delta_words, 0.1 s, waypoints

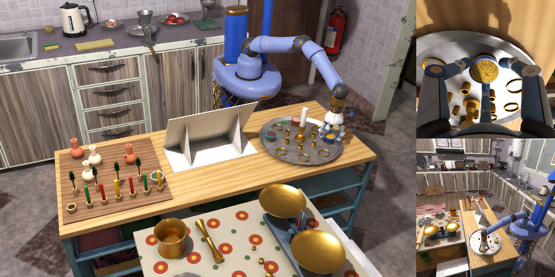R 606 1139 1574, 0 100 0, -28 0 -96, 56, tips 0 -38 146, 31 17 147, -29 17 147. Base. Camera 1176, 0 59 81, 100 0 0

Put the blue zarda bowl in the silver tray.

R left 1 up 14 open 16t500492500i507504500m492505500 B500500500
